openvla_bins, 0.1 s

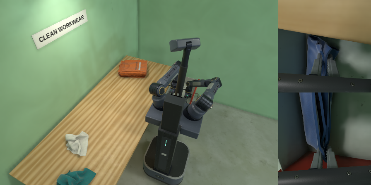R 517 113 2032, -16 92 37, 39 -28 88, 8. L 366 65 2085, -16 92 37, 39 -28 88, 11. Base. Camera 2184, -1 -73 -68

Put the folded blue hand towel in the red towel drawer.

131 129 138 123 126 130 11 131 129 138 123 126 130 16 128 128 128
